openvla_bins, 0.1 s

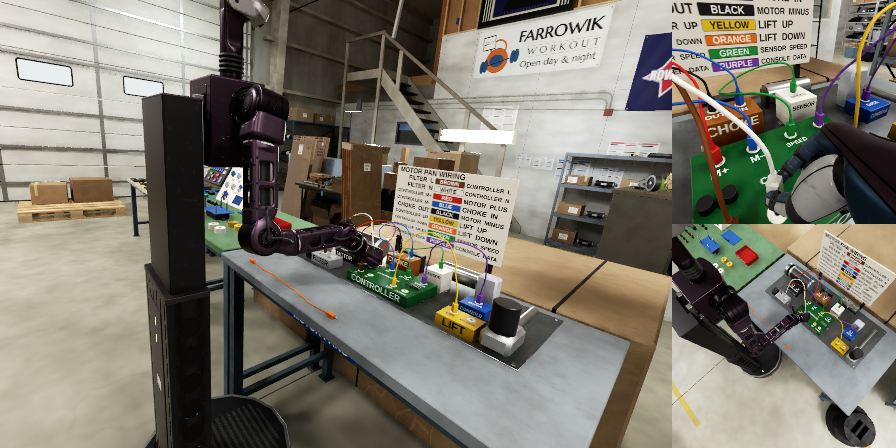R 121 132 1090, 1 59 81, 99 11 -9, 2, tips 13 30 104, 13 50 105, 6 38 53, -9 36 47, -18 35 43. Base. Camera 463, 8 -97 -24

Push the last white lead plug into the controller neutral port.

128 130 128 127 129 125 0 128 128 128 128 128 128 128 128 128 128 128 128 128 128 128 128 128 128
